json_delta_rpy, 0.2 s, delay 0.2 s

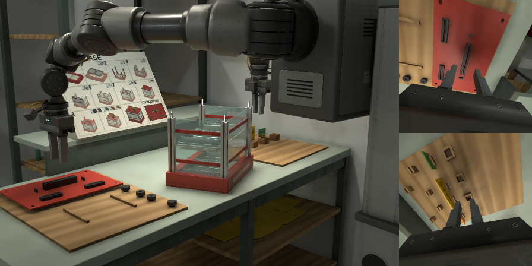R 643 -318 147, 0 0 -100, -100 0 0, 20. L 633 482 107, 0 0 -100, 99 11 0, 40. Base. Camera -587 957 454, 76 -61 -22, -63 -78 0

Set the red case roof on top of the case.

{"left": {"position": {"x": -0.6, "y": 1.2, "z": -14.9}}}
